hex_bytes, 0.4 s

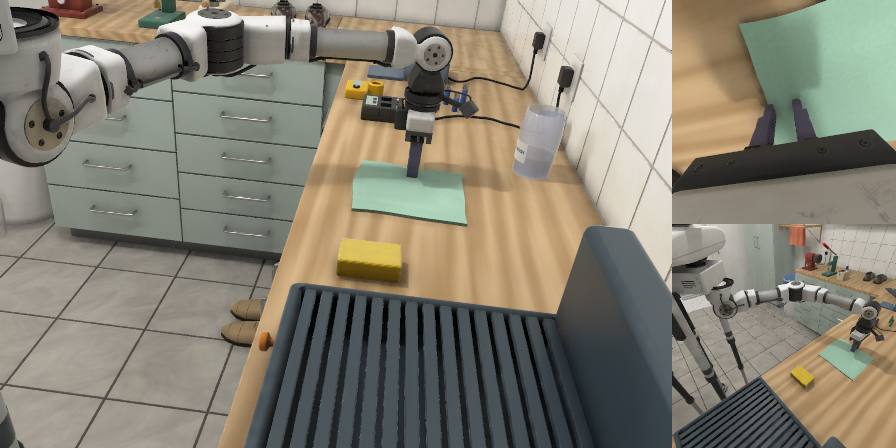R 182 485 1034, 0 100 0, -14 0 -99, 25. Camera 1361, 4 51 86, 100 -7 0

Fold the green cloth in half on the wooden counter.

80180B7FF7FB806803D6B
